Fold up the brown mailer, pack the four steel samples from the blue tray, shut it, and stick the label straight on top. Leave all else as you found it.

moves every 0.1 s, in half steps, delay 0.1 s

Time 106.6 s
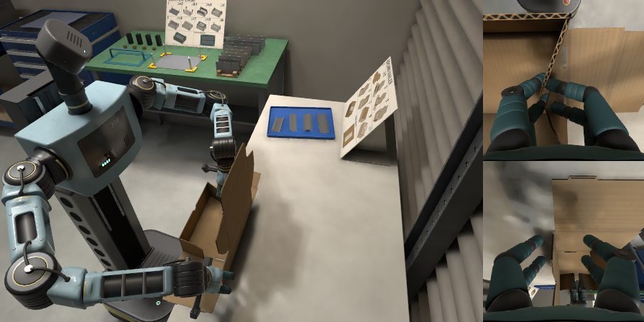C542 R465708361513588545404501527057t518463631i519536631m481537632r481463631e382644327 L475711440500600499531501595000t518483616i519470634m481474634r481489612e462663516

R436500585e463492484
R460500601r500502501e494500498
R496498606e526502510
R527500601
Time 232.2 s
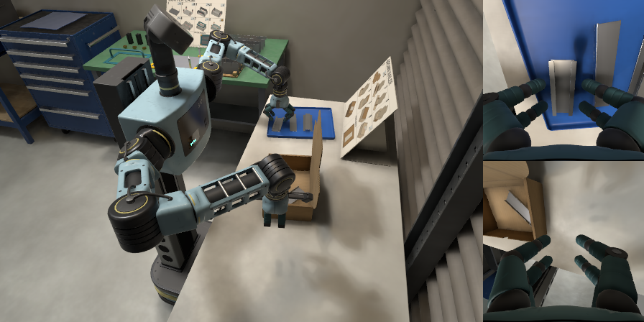C542 R512675389503597526486526404036t518474631i519526631m481526631r481474631e440619343 L530715557500600500596500473045t519531615i519470614m481470615r481530614e465633588

L499538502
L498526499
hold
L497508501500498500500
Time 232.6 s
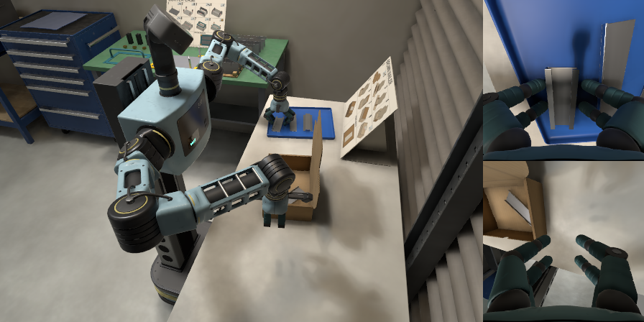C542 R511675389503597526487526404036t518474631i519526631m481526631r481474631e440619343 L530719558500600500596500473044t519530614i519470614m481470614r481530614e467633588

hold
hold
Lt500496496i500504496m500504496r500496496
Lt500497499i500504499m500504499r500496499
Lt500491496i500514494m500514494r500486494
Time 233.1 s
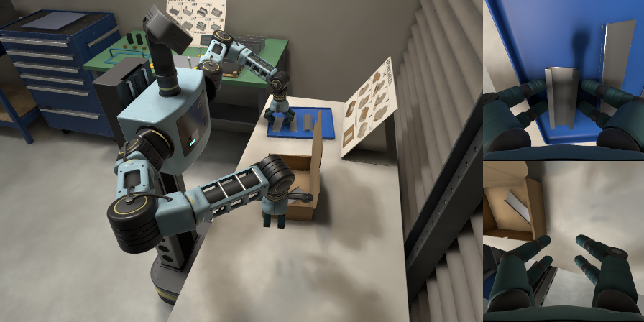C542 R511675389503597526487526404036t518474631i519526631m481526631r481474631e440619343 L530720558500600500596500474040t519528612i519472612m481472612r481528612e467633588

Lt500486493i500521489m500521489r500479489
L498500499t500485491i500522486m500522486r500478486
L498482499t500486492i500520487m500521487r500479487
L499458497500502500500
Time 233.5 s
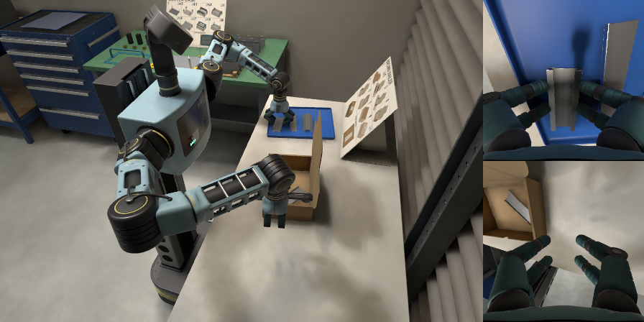C542 R512675389503597526487526404036t518474631i519526631m481526631r481474631e440619343 L530720558500600500597500474033t519525611i519475611m481475611r481525611e467633588

L499436489500504500500e480500502
L500422473500508500500t500487493e489504501
L504410442500518500500
L507402412500528500500
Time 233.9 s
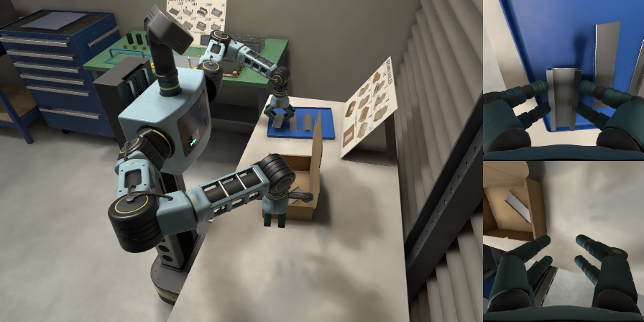C542 R512675389503597526487526404036t518474631i519526631m481526631r481474631e440619343 L530710555500600500596500471033t519525611i519475611m481475611r481525611e465633588

L510408383500540500500
L510422363500548500500
L511448344499556502500
L514470330499562502500
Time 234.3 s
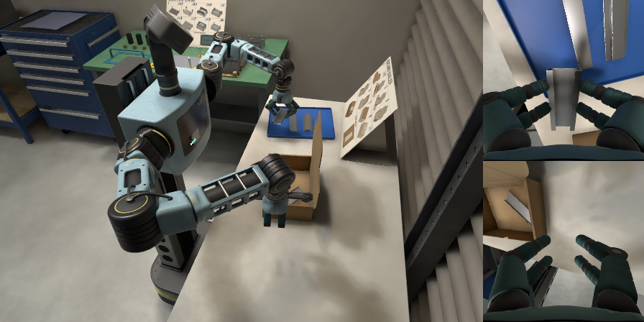C542 R512675389503597526486526404036t518474631i519526631m481526631r481474631e440619343 L532697540500600500589500454033t519525611i519475611m481475611r481525611e472634587

L511488319499562502500
L508496314498558499500
L501498311498546499500e651520393
L494498313498530499500e640512376
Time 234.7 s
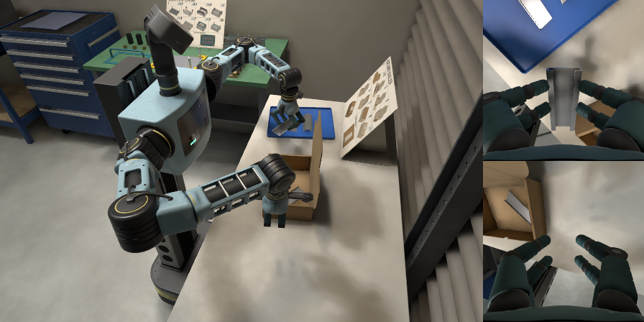C542 R512675389503597526486526404036t518474631i519526631m481526631r481474631e440619343 L534694508500600501566501425033t519525611i519475611m481475611r481525611e502639573

L488498314e624510361
L482498318498502499500e606512349
L481500335496496499500e582510354
L481508355496494499500
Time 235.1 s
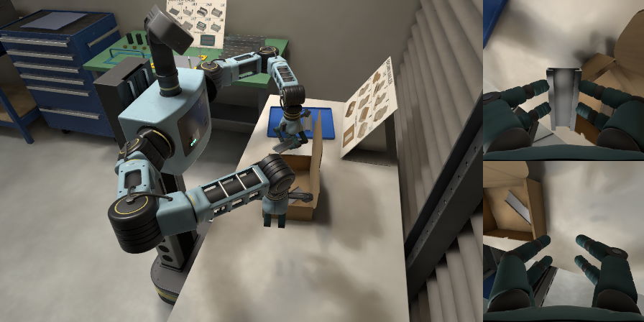C542 R512675389503597526487526404036t518474631i519526631m481526631r481474631e440619343 L533694478499600502559502419033t519525611i519475611m481475611r481525611e521640550

L486524393
L489546427496496499500
L494578460
L497600484
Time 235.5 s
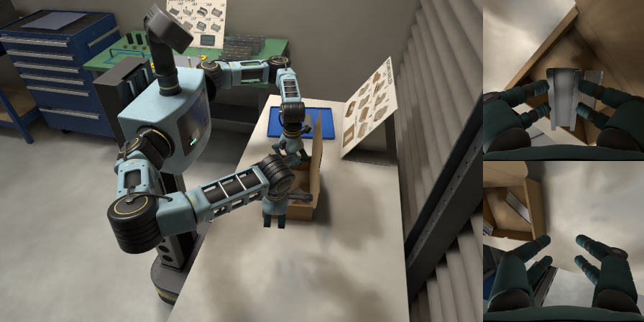C542 R512675389503597526487526404036t518474631i519526631m481526631r481474631e440619343 L531698461500600501561501421033t519525611i519475611m481475611r481525611e526644536

L497604497
L497592501
L497572501
L499556502
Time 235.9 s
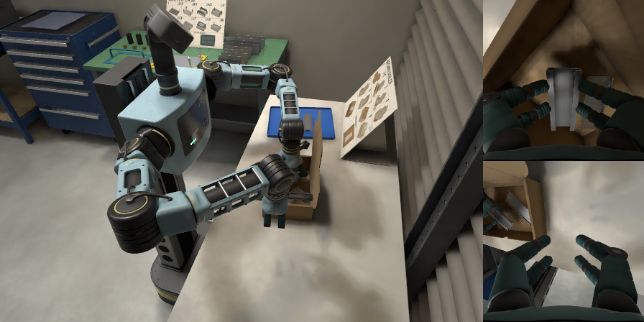C542 R512675389503597526487526404036t518474631i519526631m481526631r481474631e440619343 L530714459500600500561501421033t519525611i519475611m481475611r481525611e525650535

L499536504
hold
hold
hold
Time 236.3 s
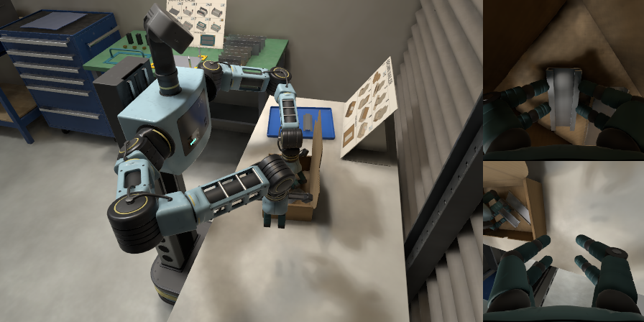C542 R512675389503597526486526404036t518474631i519526631m481526631r481474631e440619343 L530720459500600500561500421033t519525611i519475611m481475611r481525611e524652535

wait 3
L499500502
hold
hold
Lt500493497i500511494m500511494r500489494
Lt500499500i500499500m500499500r500499500
Lt500501501i500499501m500499501r500501501
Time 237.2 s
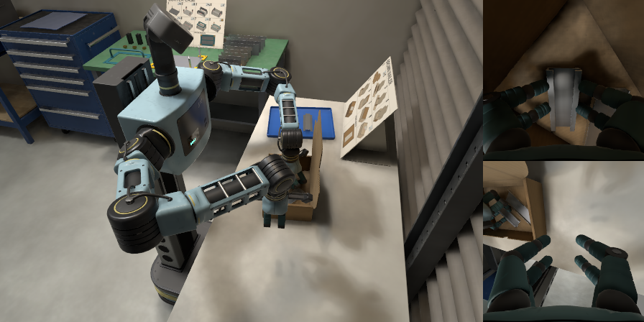C542 R512675389503597526487526404036t518474631i519526631m481526631r481474631e440619343 L530720459500600500561500421035t519525611i519474611m481474611r481525611e524652535

Lt500502502i500498503m500498503r500502503
Lt500501501r500501502
hold
L499488504
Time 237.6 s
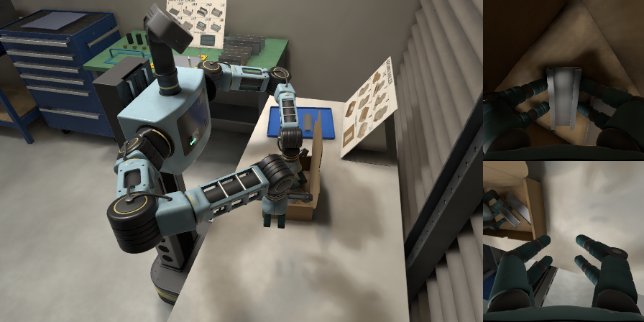C542 R511675389503597526487526404036t518474631i519526631m481526631r481474631e440619343 L530720459500600500561500421038t519527613i519473613m481473613r481527613e524652535

L499462504
L499424502
L497388501i500501499m500501499
L498378506t500501501i500500499m500500499r500501500
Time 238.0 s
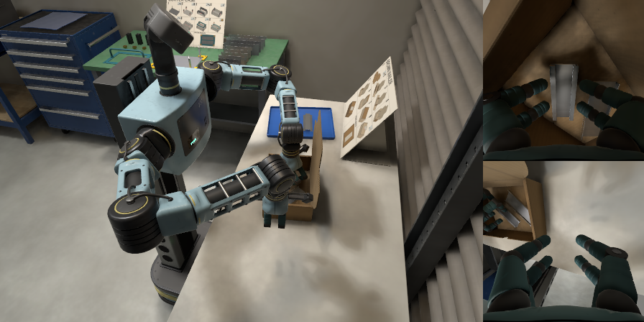C542 R512675389503597526487526404036t518474631i519526631m481526631r481474631e440619343 L531713460500600499562500421039t519527612i519472614m481472614r481527614e525650536

L499390516i500499499r500501499
L502420540502502501500t500501500m500499499
L506450569502504501500
L509474604502506501500r500501500
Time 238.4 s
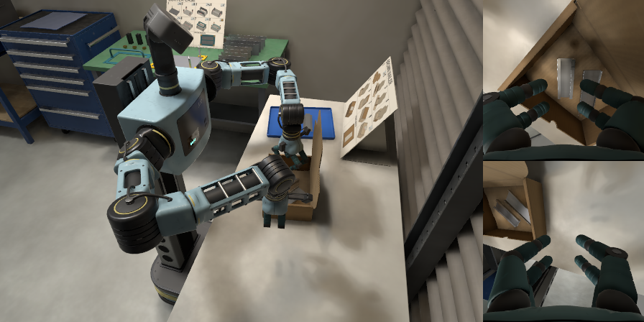C542 R512675389503596526487526404036t518474631i519526631m481526631r481474631e440619343 L531695464501600499561499421040t519528613i519472613m481472613r481528613e524642541

L514488636502506501500
L516496660
L523498673501500503500
L532500678501488503500
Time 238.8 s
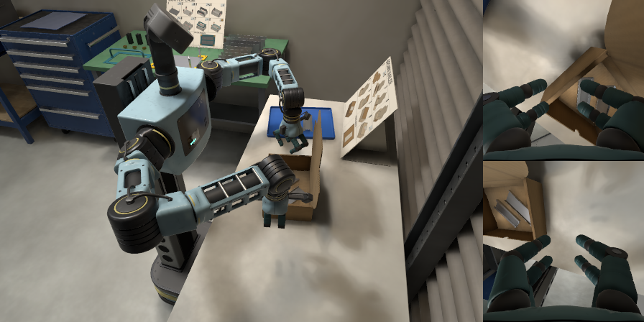C542 R512675389503596526487526404036t518474631i519526631m481526631r481474631e440619343 L534694484501600499559499419041t519528613i519472613m481472613r481528613e517641556

L545502676502472501500
L559502672502456501500
L571504667502442501500
L576506665502432501500
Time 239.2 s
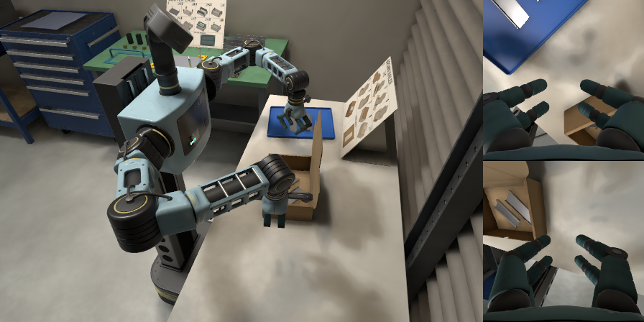C542 R512675389503597526487526404036t518474631i519526631m481526631r481474631e440619343 L543694515500600499574500433041t519528613i519472613m481472613r481528613e497638577

L580508664503428499500
L578518659503430499500
L574536651503434499500
L563548631503444499500
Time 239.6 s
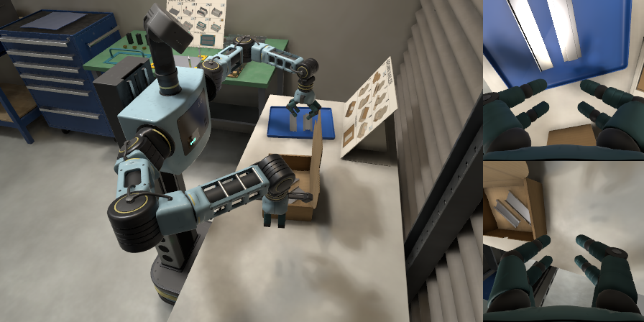C542 R512675389503597526486526404036t518474631i519526631m481526631r481474631e440619343 L556697541499600499594500466041t519528613i519472613m481472613r481528613e491637581

L549548604503456499500
L532538571503472499500
hold
L505508516
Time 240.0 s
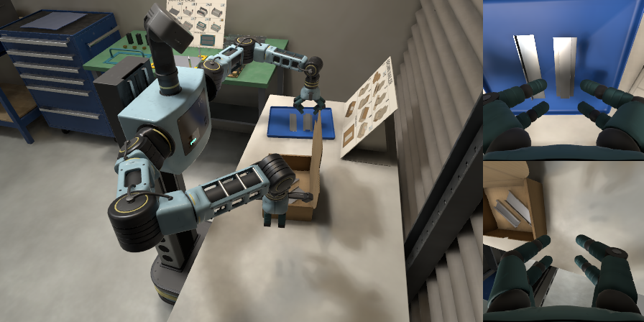C542 R512675389503597526487526404036t518474631i519526631m481526631r481474631e440619343 L563703554499600499599501484041t519528613i519472613m481472613r481528613e491638580

hold
L500500500503498499500
L498500499
hold
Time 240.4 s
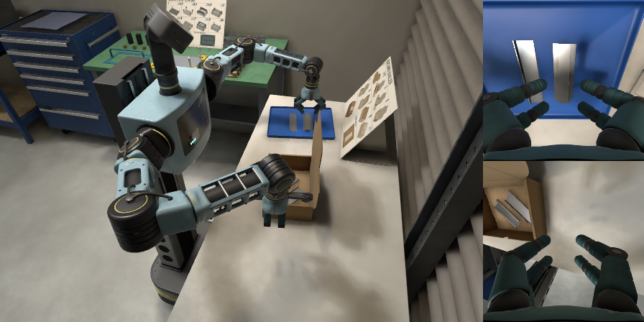C542 R512675389503597526487526404036t518474631i519526631m481526631r481474631e440619343 L563704555500600500599500486041t519528613i519472613m481472613r481528613e492638580

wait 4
L497496497
hold
hold
hold
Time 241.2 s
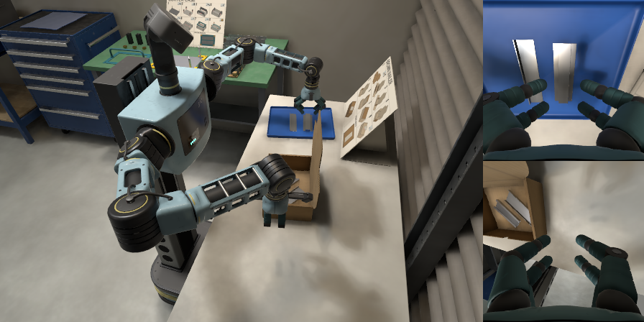C542 R512675389503597526487526404036t518474631i519526631m481526631r481474631e440619343 L563704555500600500599500486041t519528613i519472613m481472613r481528613e492638580

hold
L498526499t500504503i500496503m500496503r500503503
L498552499
L496568499i500497502r500503502
L496566501
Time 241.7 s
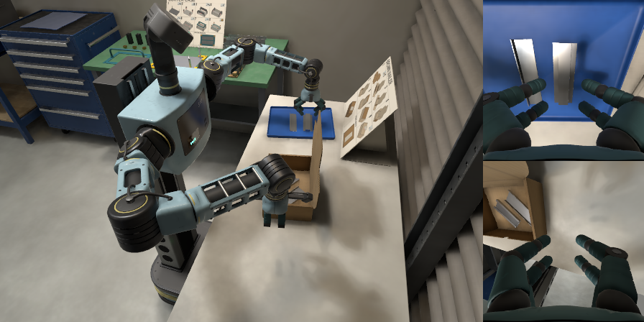C542 R512675389503597526487526404036t518474631i519526631m481526631r481474631e440619343 L563707555500600500599500486046t519531615i519469615m481469615r481531615e492638580

L496558501
L496552499
L498536499
hold
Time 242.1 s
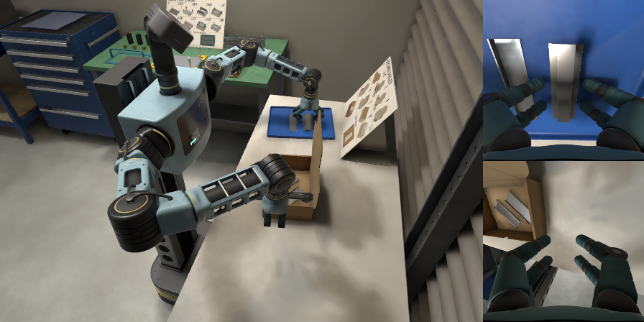C542 R512675389503597526487526404036t518474631i519526631m481526631r481474631e440619343 L563718555499600500599501486048t519532616i519468616m481468616r481532615e494640579

hold
hold
hold
Lt500490494i500510494m500510494r500490494
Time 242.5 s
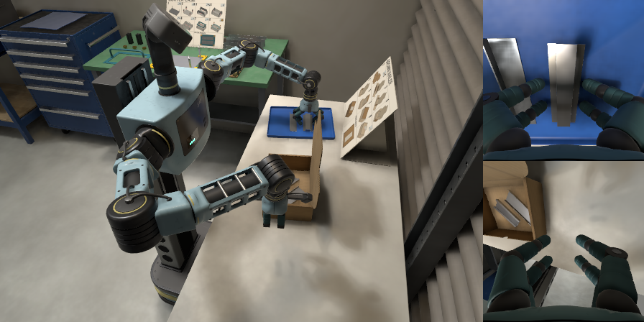C542 R511675389503597526487526404036t518474631i519526631m481526631r481474631e440619343 L563719555500600500599500486047t519532615i519468615m481468615r481531615e494641578

hold
Lt500491495m500509495
Lt500494498i500507498m500507498r500493498
Lt500494496i500509495m500509495r500491495
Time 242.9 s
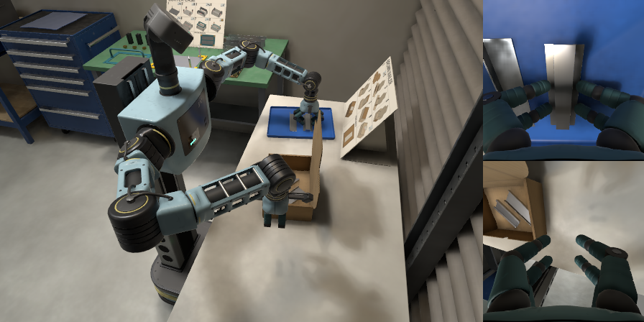C542 R512675389503597526486526404036t518474631i519526631m481526631r481474631e440619343 L563720555500600500599500486029t519523610i519477610m481477610r481523610e494641578

Lt500489493i500515490m500516490r500485490
Lt500485489i500521484m500521484r500479484
hold
L496490499
L496470499
L495448494501502498500
